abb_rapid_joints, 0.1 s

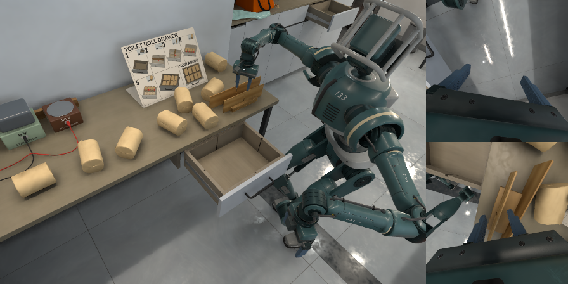R joints 95 65 -83 117 -83 99 -9, 395 -278 943, 0 0 -100, 88 -48 0, 45. L joints 15 82 -11 107 84 -97 19, 370 459 874, 0 0 -100, 0 100 0, 110. Torso joints 313. Base. Camera 742 817 1727, -14 -68 -72, -99 13 7
T_ROB_R: MoveAbsJ [94.6,64.9,-83.3,116.7,-83.1,98.7,-8.8], vmax, fine, tool0;
T_ROB_R: g_MoveTo 44.9;
T_ROB_L: MoveAbsJ [15.2,82.4,-10.8,107.2,84.4,-96.5,18.6], vmax, fine, tool0;
T_ROB_L: g_MoveTo 110.0;
Set_torso [312.9];
Set_base [0.0,0.0,0.0];

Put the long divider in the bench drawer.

T_ROB_R: MoveAbsJ [93.8,68.4,-83.5,115.8,-84.4,98.3,-4.4], vmax, fine, tool0;
T_ROB_R: g_MoveTo 41.9;
T_ROB_L: MoveAbsJ [15.3,82.4,-10.8,107.3,84.4,-96.6,18.7], vmax, fine, tool0;
Set_base [-0.1,0.2,0.0];
